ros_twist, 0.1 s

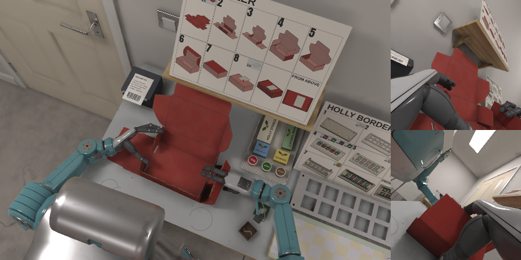R 397 -112 930, -2 71 -71, -2 71 71, 96, tips 16 -12 123, 21 104 125, 4 106 125. L 410 132 944, 5 -99 -12, -97 -2 -24, 96, tips 16 10 123, 21 -106 124, 4 -106 125. Base. Camera 24 -215 2281, 35 17 -92, 44 -90 0

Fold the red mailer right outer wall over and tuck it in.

right_twist: {linear: {x: 0.000, y: 0.000, z: 0.000}, angular: {x: 0.00, y: 0.00, z: 0.00}}
right_gripper: {position: 0.096}
right_thumb: {thumb_x: 0.000, thumb_y: 0.000, thumb_z: 0.000}
right_index: {index_x: 0.000, index_y: 0.000, index_z: 0.000}
right_middle: {middle_x: 0.000, middle_y: 0.000, middle_z: 0.000}
left_twist: {linear: {x: 0.000, y: 0.000, z: 0.000}, angular: {x: 0.00, y: 0.00, z: 0.00}}
left_gripper: {position: 0.096}
left_thumb: {thumb_x: 0.000, thumb_y: 0.000, thumb_z: 0.000}
left_index: {index_x: 0.000, index_y: 0.000, index_z: 0.000}
left_middle: {middle_x: 0.000, middle_y: 0.000, middle_z: 0.000}
cmd_vel: {linear: {x: 0.000, y: 0.000}, angular: {z: 0.00}}
